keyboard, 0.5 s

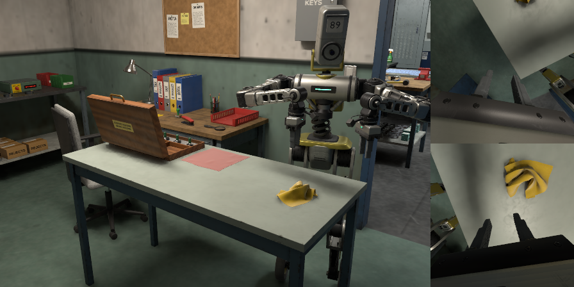R 331 488 1521, -1 100 0, -52 -1 -86, 46. L 588 498 1416, 0 100 1, -10 -1 99, 40. Base. Camera 680, 0 30 95, 100 1 0

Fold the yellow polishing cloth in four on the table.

R> d1 L> d1 B 0 0 -5.6
